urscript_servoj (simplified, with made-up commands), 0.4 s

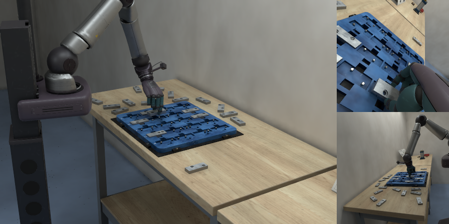R joints -22 50 16 104 -58 60 154, 453 144 56, 0 0 -100, 27 -96 0, 11, tips 15 29 124, 15 66 125, 6 43 69, -9 40 62, -18 34 62. Torso joints 761. Base. Camera -11 -1738 810, 25 90 -37, 96 -27 0
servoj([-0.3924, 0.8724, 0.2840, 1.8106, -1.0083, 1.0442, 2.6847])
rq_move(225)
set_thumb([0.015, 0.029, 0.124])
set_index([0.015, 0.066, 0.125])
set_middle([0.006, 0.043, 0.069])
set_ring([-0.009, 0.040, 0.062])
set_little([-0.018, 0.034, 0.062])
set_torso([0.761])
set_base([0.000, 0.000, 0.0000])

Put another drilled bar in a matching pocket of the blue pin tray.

servoj([-0.3930, 0.9125, 0.2674, 1.7918, -1.0106, 1.0296, 2.7077])
rq_move(255)
set_thumb([0.021, 0.069, 0.103])
set_index([0.023, 0.024, 0.102])
set_ring([-0.010, 0.040, 0.062])
set_little([-0.017, 0.034, 0.062])
set_base([0.000, -0.001, -0.0002])
